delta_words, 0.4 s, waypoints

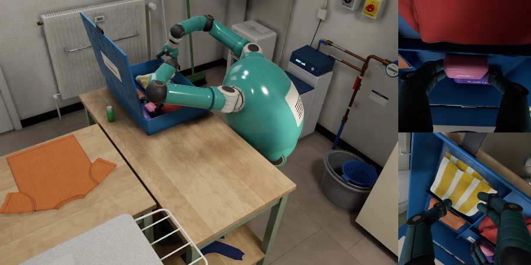R -147 993 1738, -29 95 11, 89 31 -35, 47, tips 0 -33 146, 12 31 147, -12 31 147. L -198 1072 1465, -41 87 -28, 56 0 -83, 69, tips 0 45 145, 12 -41 147, -12 -42 147. Base. Camera 1925, 3 64 77, 100 -4 0

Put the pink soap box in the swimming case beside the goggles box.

R open 1t500500500m500500500 L left 1 down 10 close 15t500481497i500515498m500515498 B500500500
